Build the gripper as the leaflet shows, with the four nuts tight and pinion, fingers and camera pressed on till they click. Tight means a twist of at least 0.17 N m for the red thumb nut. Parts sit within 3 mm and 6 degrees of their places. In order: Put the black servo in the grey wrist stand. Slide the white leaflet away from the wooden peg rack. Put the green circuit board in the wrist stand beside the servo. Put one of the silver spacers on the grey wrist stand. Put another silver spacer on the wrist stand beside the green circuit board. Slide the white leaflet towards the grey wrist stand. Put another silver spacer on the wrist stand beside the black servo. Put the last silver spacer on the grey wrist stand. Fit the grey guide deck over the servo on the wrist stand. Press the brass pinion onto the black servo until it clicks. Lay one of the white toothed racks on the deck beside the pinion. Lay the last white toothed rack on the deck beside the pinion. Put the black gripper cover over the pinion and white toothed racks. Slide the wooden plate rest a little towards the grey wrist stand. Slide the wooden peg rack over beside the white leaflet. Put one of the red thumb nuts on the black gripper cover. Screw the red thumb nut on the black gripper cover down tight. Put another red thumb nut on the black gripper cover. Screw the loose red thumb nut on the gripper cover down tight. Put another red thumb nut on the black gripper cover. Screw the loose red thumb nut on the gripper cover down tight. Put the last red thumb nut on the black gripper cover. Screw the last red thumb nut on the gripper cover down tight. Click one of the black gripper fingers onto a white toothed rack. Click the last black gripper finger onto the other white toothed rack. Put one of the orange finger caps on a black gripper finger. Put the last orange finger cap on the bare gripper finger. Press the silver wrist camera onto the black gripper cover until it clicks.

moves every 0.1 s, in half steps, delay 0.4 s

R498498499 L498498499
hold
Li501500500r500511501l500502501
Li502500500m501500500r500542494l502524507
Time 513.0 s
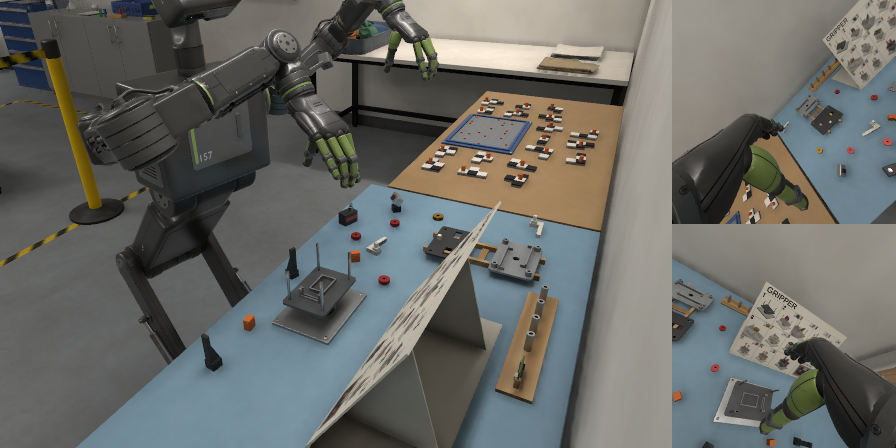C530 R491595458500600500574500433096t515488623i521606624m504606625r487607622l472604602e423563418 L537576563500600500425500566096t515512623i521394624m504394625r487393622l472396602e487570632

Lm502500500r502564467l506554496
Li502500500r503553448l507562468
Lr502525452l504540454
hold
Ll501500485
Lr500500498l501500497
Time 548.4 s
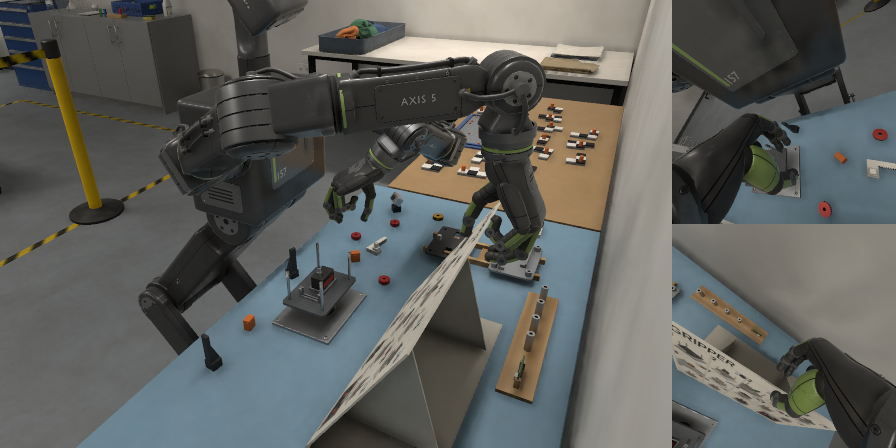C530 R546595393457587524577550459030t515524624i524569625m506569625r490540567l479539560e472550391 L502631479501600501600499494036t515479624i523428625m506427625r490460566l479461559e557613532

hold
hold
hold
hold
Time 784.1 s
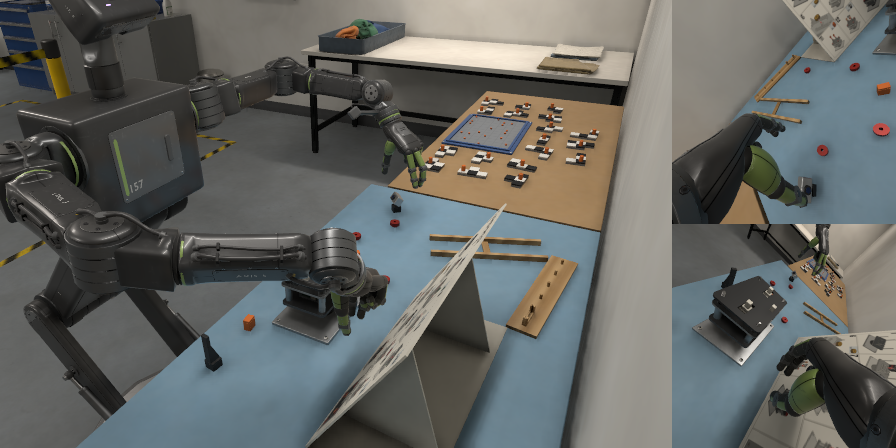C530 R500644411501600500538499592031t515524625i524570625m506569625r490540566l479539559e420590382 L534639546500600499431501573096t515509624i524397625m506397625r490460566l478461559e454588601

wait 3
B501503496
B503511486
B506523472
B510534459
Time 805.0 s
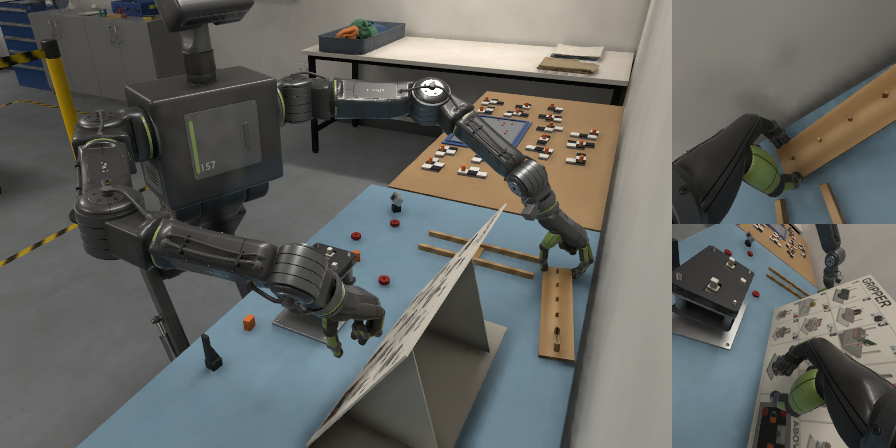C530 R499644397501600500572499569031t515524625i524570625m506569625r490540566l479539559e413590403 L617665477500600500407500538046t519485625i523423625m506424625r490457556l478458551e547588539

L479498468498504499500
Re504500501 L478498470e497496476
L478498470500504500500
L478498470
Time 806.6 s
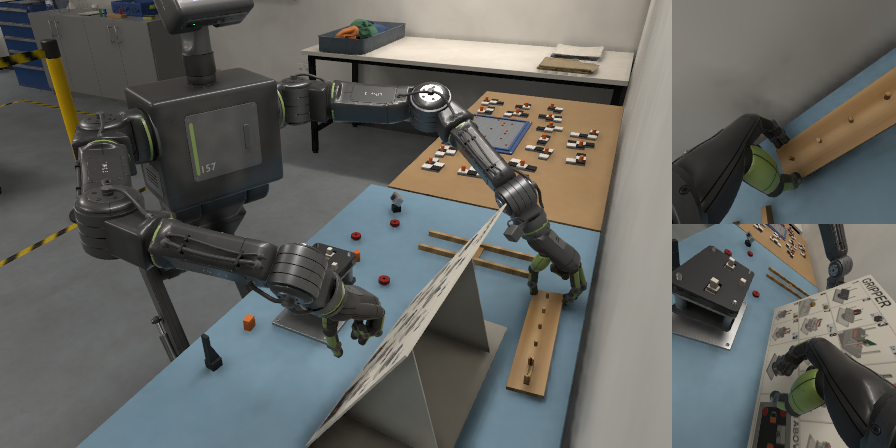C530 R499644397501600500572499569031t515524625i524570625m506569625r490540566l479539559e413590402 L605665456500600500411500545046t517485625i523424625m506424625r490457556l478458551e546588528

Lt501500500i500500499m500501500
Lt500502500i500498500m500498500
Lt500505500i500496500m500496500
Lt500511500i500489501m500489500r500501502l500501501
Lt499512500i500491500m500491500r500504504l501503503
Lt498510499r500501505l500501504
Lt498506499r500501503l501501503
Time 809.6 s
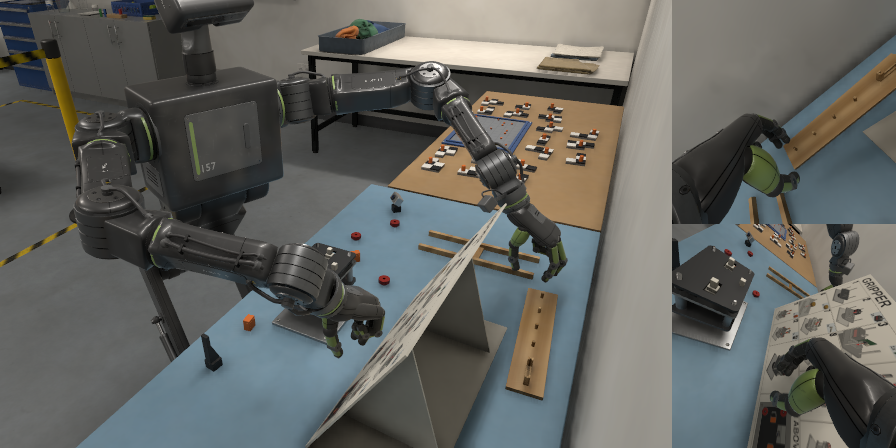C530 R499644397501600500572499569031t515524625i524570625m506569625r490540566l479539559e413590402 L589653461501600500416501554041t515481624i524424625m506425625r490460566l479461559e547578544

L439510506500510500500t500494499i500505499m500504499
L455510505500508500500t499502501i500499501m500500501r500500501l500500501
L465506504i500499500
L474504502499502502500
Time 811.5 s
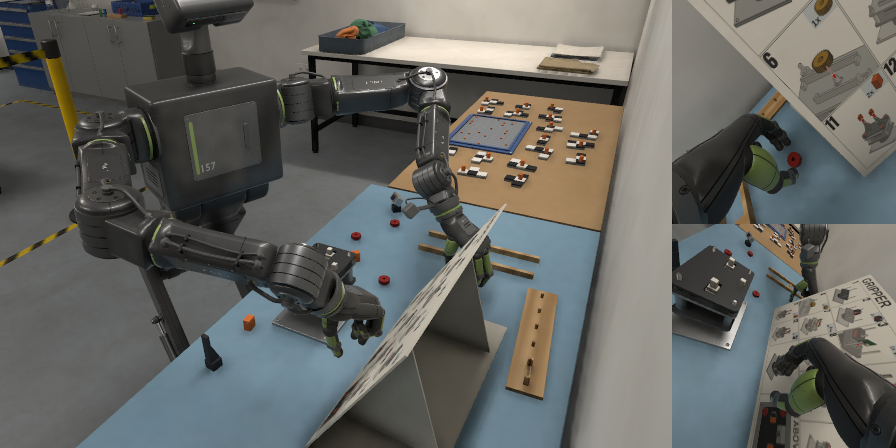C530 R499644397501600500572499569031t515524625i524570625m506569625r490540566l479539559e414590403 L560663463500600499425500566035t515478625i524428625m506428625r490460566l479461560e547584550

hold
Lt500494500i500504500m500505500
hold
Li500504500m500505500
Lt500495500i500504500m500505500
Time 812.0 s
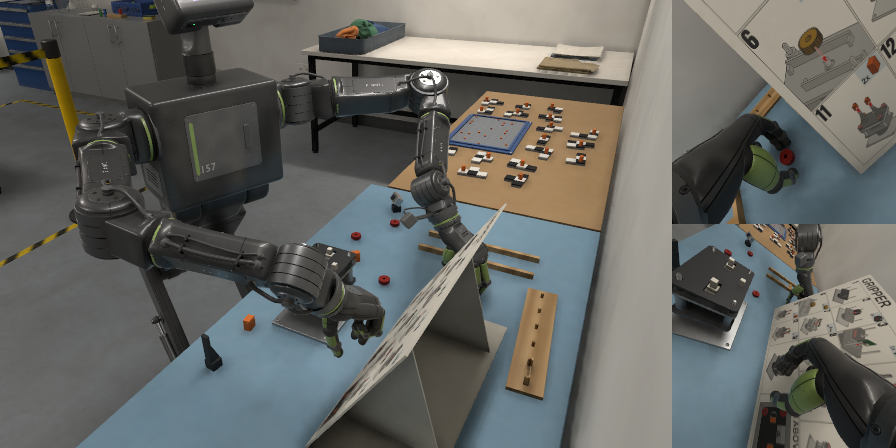C530 R499644397501600500572499569031t515524625i524570625m506569625r490540566l479539559e413590403 L560666463500600500426501567035t515478625i524428625m506428625r490460566l479461560e547585549

Lt500496500i500504500m500505500
Lt500496500i500504500m500505500
Lt500501500i500504500m500501500
Li500504500
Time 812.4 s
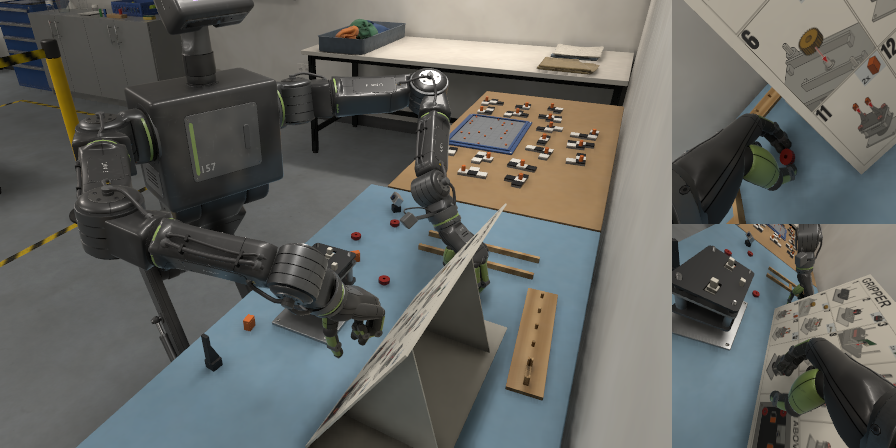C530 R499644397501600500572499569031t515524625i524570625m506569625r490540566l479539559e413590403 L560666463501600500426501567023t515472625i524433625m506434625r490460566l479461560e547585549

Lt500495499i500501500m500503499
Lt501489497i500501499m500505498r500500498l500500498
Lt501490498m500504499r500500497
Lt501491498i499502499l501500497
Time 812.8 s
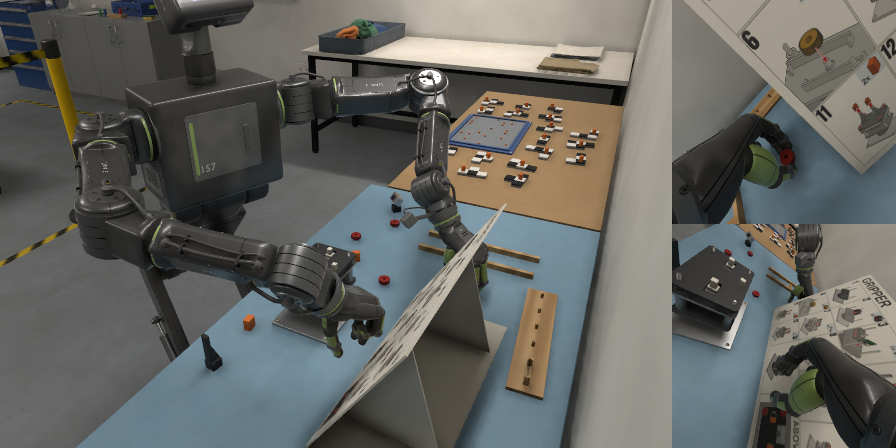C530 R499644397501600500572499569031t515524625i524570625m506569625r490540566l479539559e414590403 L560666463501600500426501567020t515472625i524437625m506436626r490460566l479461560e547585549

Li499503499m500505498r500500497
Li499504499r500500497l501499497
Lt500491498
R497498503 L498494499r500500497l500500498
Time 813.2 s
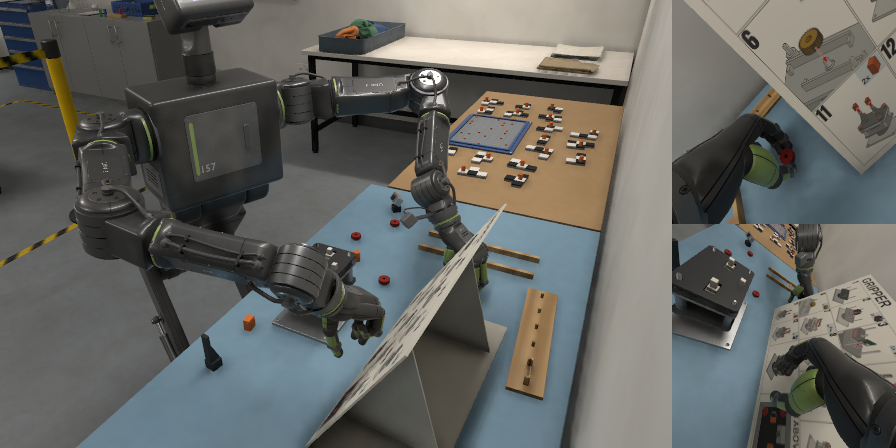C530 R499644397501600500572499569031t515524625i524570625m506569625r490540566l479539559e414590403 L560666463501600500426501567018t516469624i524436625m506436626r490460564l479461558e547585549

R495494515500502500500 L497480501r500500497l500500498
R493492529500506500500 L496460501l500500498
R491502543500512500500 L489436501r500499497l500499498
R490514553500518500500 L482416498500498500500l500499498
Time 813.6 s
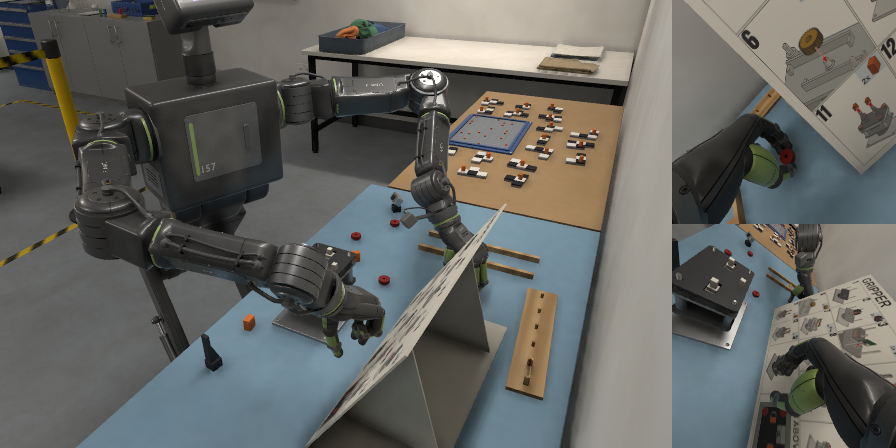C530 R499644397501600500572499569031t515524625i524570625m506569625r490540566l479539559e413590403 L560666463500600500426501567018t516469625i523436625m506437625r490460561l479460555e547585549

R491528548500518500500 L463406497e496464505
R492536537500516500500 L447406496500498500500e496458501
R493536527501514498500 L433414494500496500500t500489497i500505499m500506498r499499499l500499499
R494530519501510498500 L420426494502496501500t500488497
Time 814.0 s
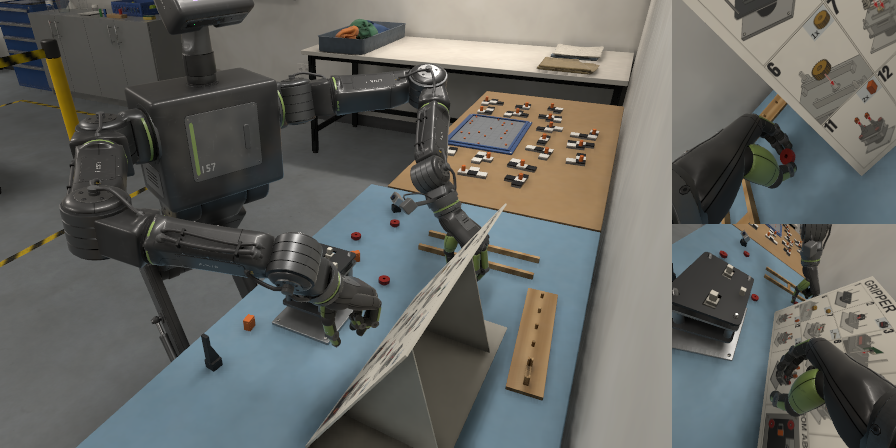C530 R498645406500600500578500563031t515524625i524570625m506569625r490540566l479539559e407589400 L558653463500600499425501566018t516469625i523436625m506437625r490459557l479459552e547580552

R496518511500506500500 L408436492r499498499
R498514508 L400446492502498501500
R498508506500502500500 L396456492502496501500e490456440
R497504503 L394464492e484454430
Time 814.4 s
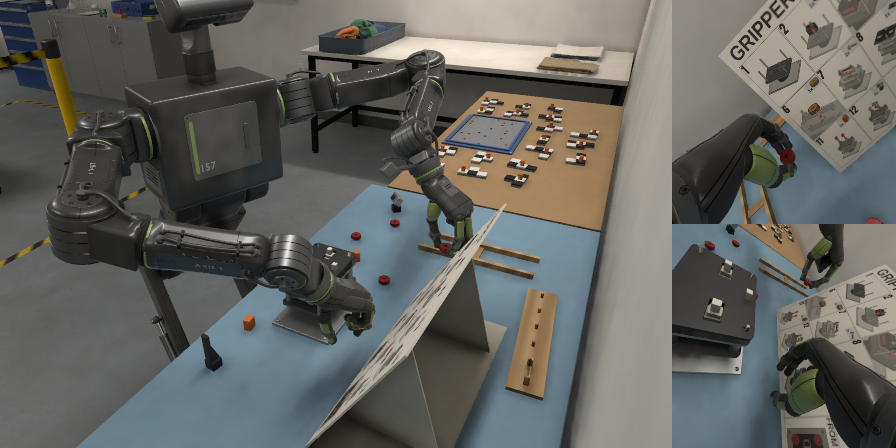C530 R497653412501600500584499554031t515524625i524570625m506569625r490540566l479539559e404591399 L545635461500600499424501564017t515469625i524437625m506437626r490459556l478458551e546572551

L392474491500498500500e480460423
L396486492500498500500e476468415
L410506493500498500500e476482417
L430524495e479496428
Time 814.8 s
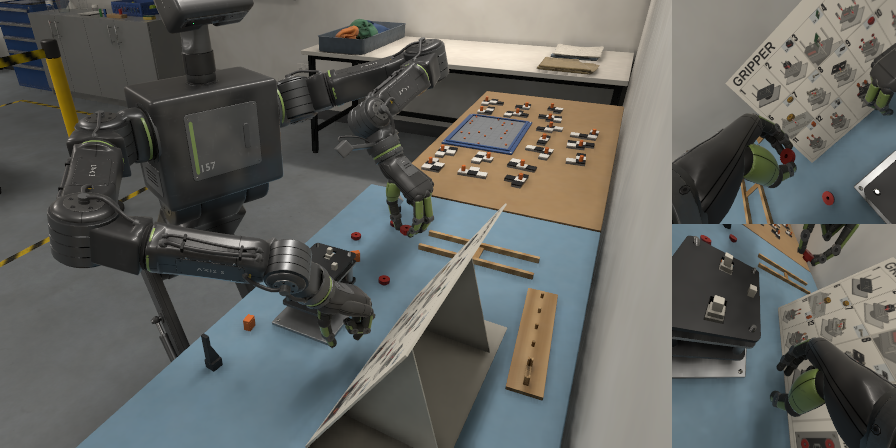C530 R497655413500600500585500553031t515524625i524570625m506569625r490540566l479539559e404592399 L523625459500600500422501563017t515469625i524437625m507436626r490457556l478458551e544563539

L454536498
L475536499
L489532501501498503500
L495524503
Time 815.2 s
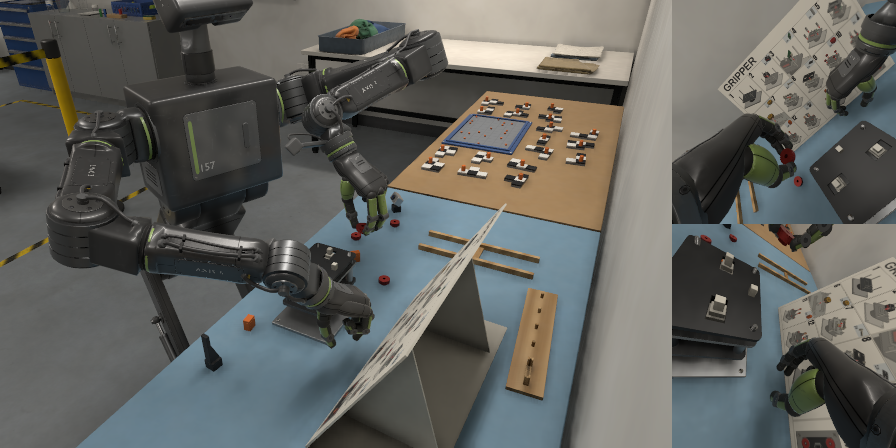C530 R497655413500600500585500553031t515524625i524570625m506569625r490540566l479539559e404592399 L503626457501600499421501562017t515469625i524437625m507436626r490457556l478458551e539559521

L497514501500500500500
L499506502
hold
hold
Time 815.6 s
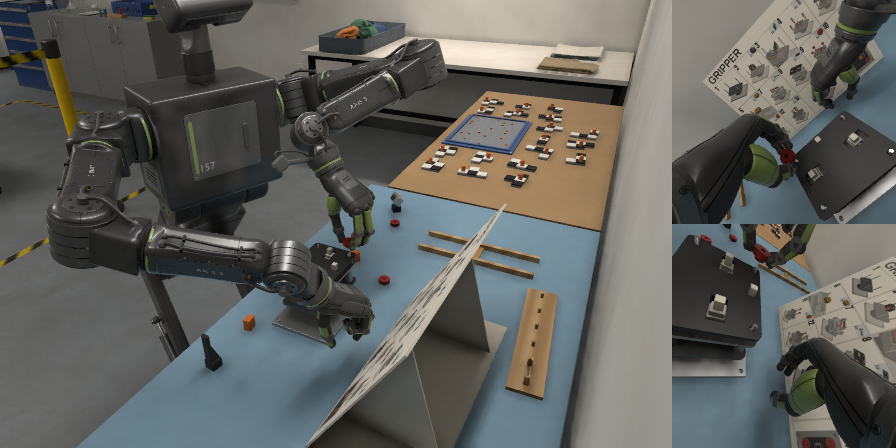C530 R497655413500600500585500553031t515524625i524570625m506569625r490540566l479539559e404592399 L500634457500600500421500561017t515469625i524437625m507436626r490457556l478458551e538562516

hold
hold
hold
R499498502 L499498502
hold
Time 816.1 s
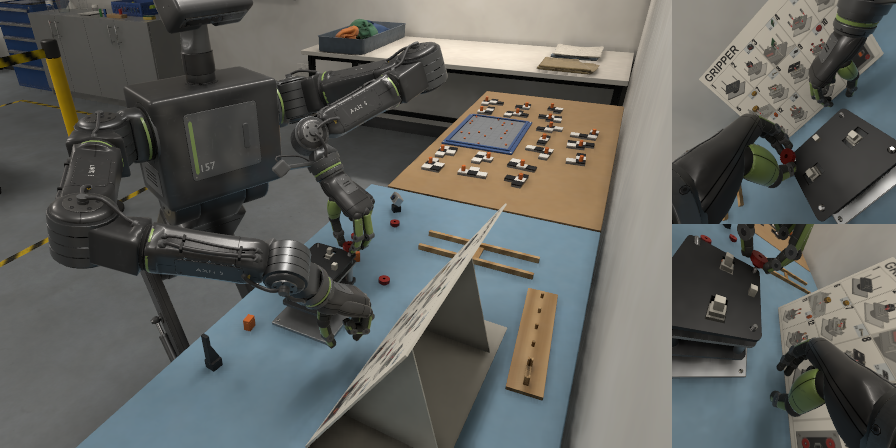C530 R497655413500600500585500553031t515524625i524570625m506569625r490540566l479539559e404592399 L500635457500600500421500561017t515469625i524437625m507436626r490457556l478458551e538563516

hold
R499498502
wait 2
L499502502499500497500
L497504503499500496500
L497504503
L497504501
L497504501
L497504501
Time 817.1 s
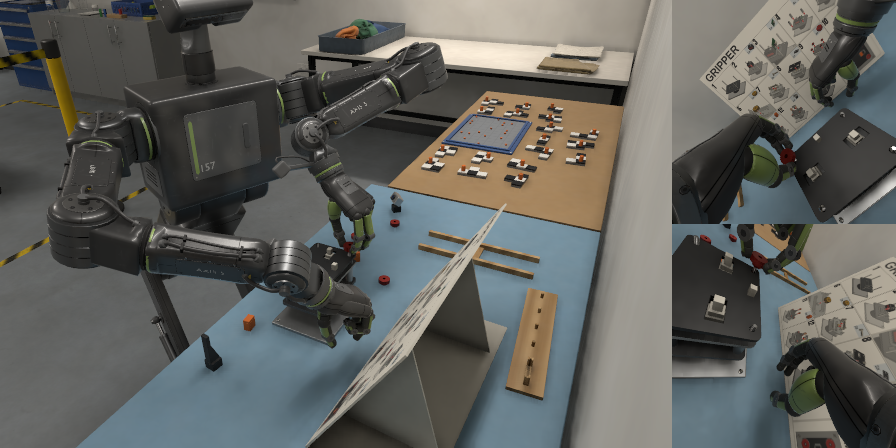C530 R497655413500600500585500553031t515524625i524570625m506569625r490540566l479539559e405592399 L500635457502600500421502561017t515469625i524437625m507436626r490457556l478458551e538563515

L499502502
L499500502
hold
hold
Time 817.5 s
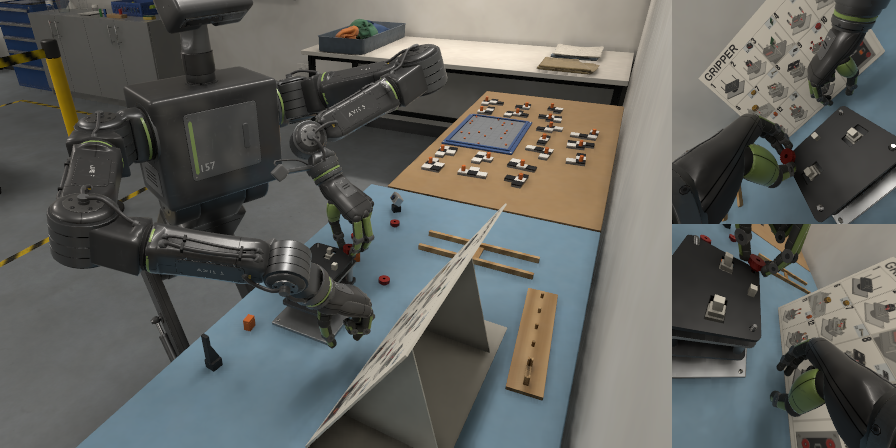C530 R497655413500600500585500553031t515524625i524570625m506569625r490540566l479539559e405592399 L500637457502600500421502561017t515469625i524436625m507436626r490457556l478458551e538564514

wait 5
L499500502
hold
hold
L499500502499522502500
L501498503501546503500e521502555
L501498503501568503500
L501500503499584502500e525512594
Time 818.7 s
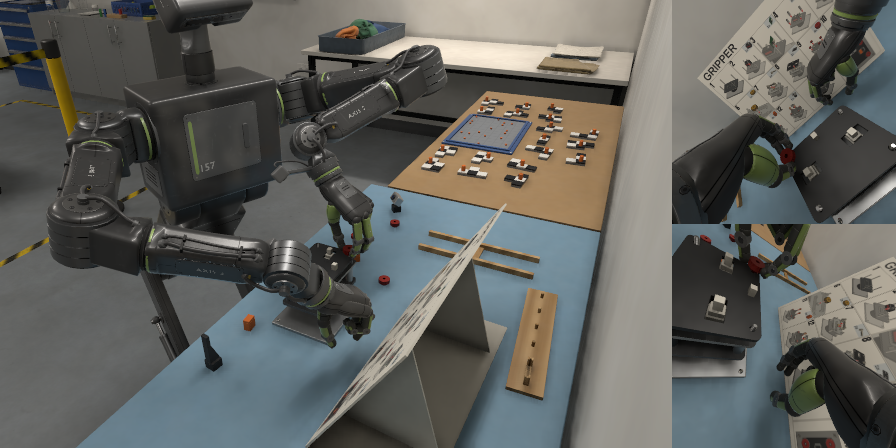C530 R497655413500600500585500553031t515524625i524570625m506569625r490540566l479539559e405592399 L500637457502600500421502561017t516469625i524436625m507436626r490457556l478458551e538564514

L501500503499590502500
L499498502500590500500
L499500502500580500500e503492551
L499500502497568501500
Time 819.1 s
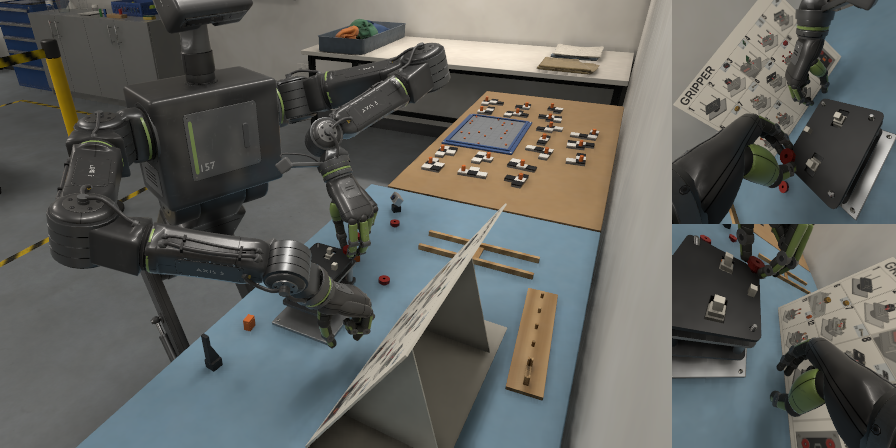C530 R497655413500600500585500553031t515524625i524570625m506569625r490540566l479539559e405592399 L500637457500600500458500591017t516469625i524436625m507437626r490457556l478458551e543566530

L499498502499560502500
L499498502500558500500
L500498500498558499500t499490497i498506498m500507497e508534500
L500498500499558502500e515564498
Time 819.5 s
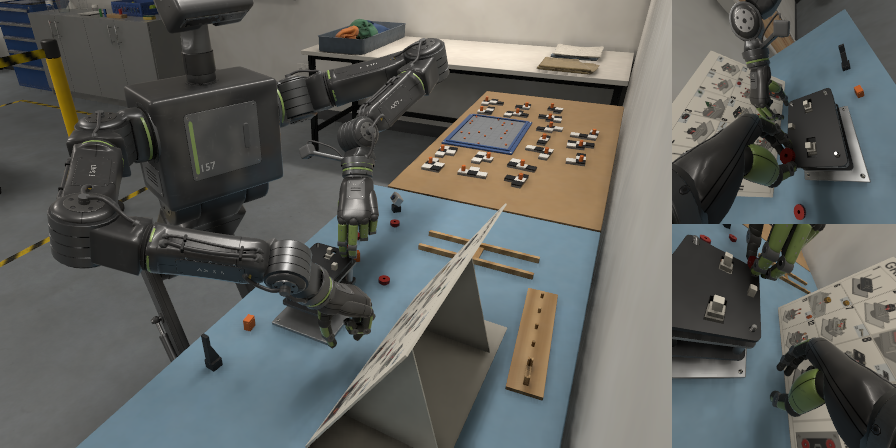C530 R497655413500600500585500553031t515524625i524570625m506569625r490540566l479539559e405592399 L500637457501600500517500599017t516468625i524436625m506436626r490457556l478458551e544565542

L500498500500568500500e514578483
L500500500500580500500
L500498500500588500500
L498498499500592500500
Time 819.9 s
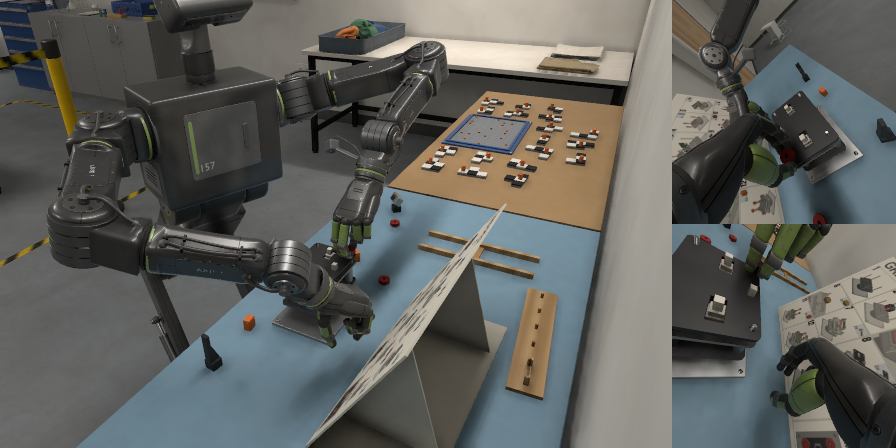C530 R497655413500600500585500553031t515524625i524570625m506569625r490540566l479539559e405592399 L501637457500600499557500582017t516469625i524436625m507437625r490457556l478458551e546572542

L498498499500584500500
L498498499500568500500
L497498501500544500500e491500462
L499498502501518498500
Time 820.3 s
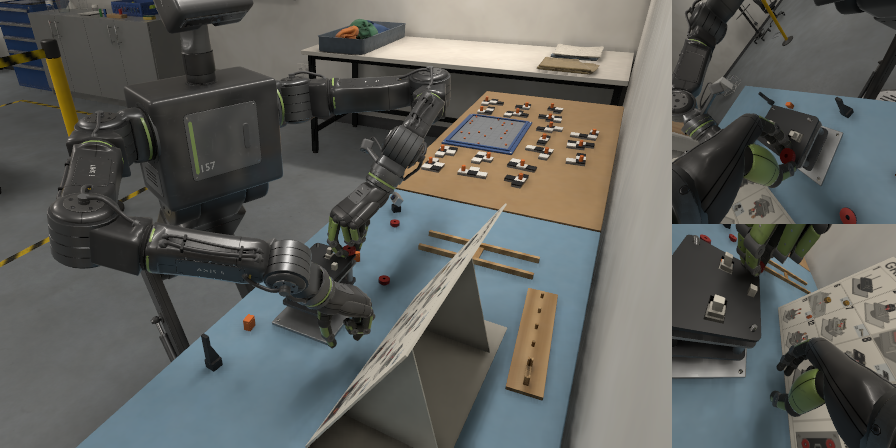C530 R497655413500600500585500553031t515524625i524570625m506569625r490540566l479539559e405592399 L501637457500600499595500532017t516468625i523436625m507436625r490457556l478458551e546582532

L499498502501504498500
hold
hold
Lt499495499i500503500m500503499
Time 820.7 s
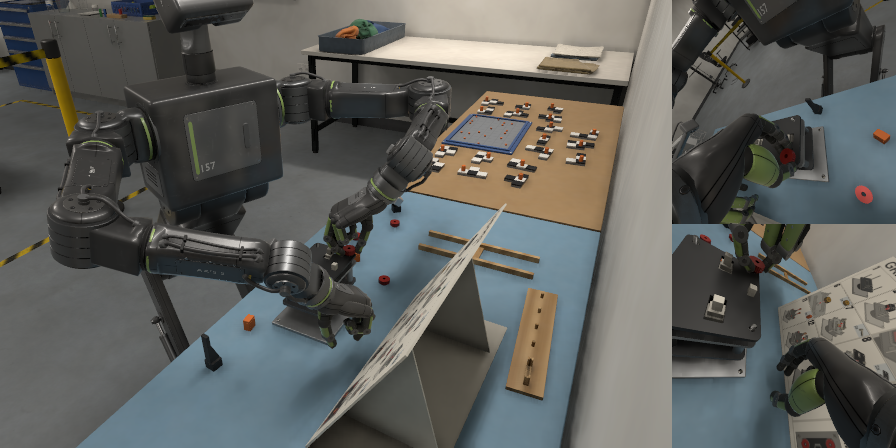C530 R497655413500600500585500553031t515524625i524570625m506569625r490540566l479539559e405592399 L501637457500600500600500498017t516469625i523436625m507437625r490457556l478458551e545583524

Lt501500500i500501500m500501500
L499496502t500502500i500498500m500498500
Lt500504500i500496500m500496500
Lt500505500i500495500m500495500
Lt500504500
Lt500503500i500500499r500501502l500501501
Lt499501500i500501500r501503503l501503503
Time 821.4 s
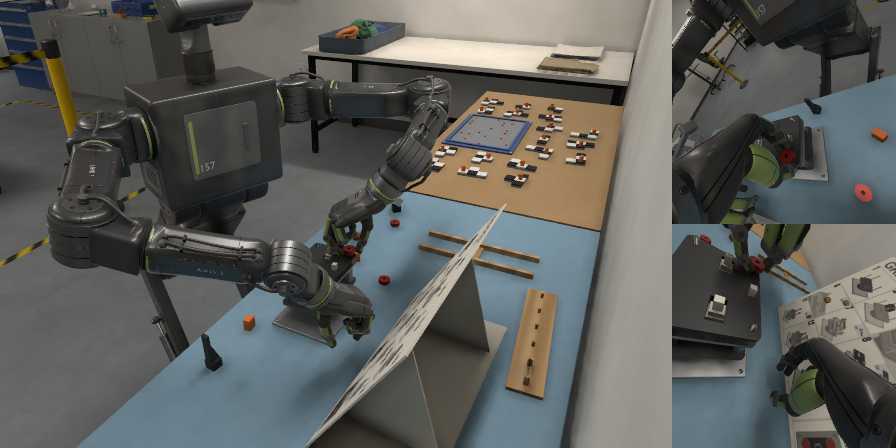C530 R497655413500600500585500553031t515524625i524570625m506569625r490540566l479539559e405592399 L501637457500600500600500498022t516471625i524434625m507434626r490457556l478458551e545583523

Lr500502506l500501504
Lr500501504l500501503
L497496501498488499500m500501500r500500503l501501506
L497492501498464499500i500499500r500500502
